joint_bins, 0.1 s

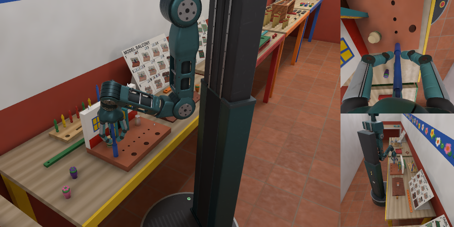R joints 1 -7 125 -43 -110 -110, 320 -74 122, 0 0 -100, -2 100 0, 21, tips 0 -18 153, 16 9 152, -16 9 153. Torso joints 730. Base. Camera 424 821 774, -30 -79 -53, -94 35 0

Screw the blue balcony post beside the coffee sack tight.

129 123 132 136 143 111 36 128 128 128 128 128 128 128 128 128 128 128 128 128
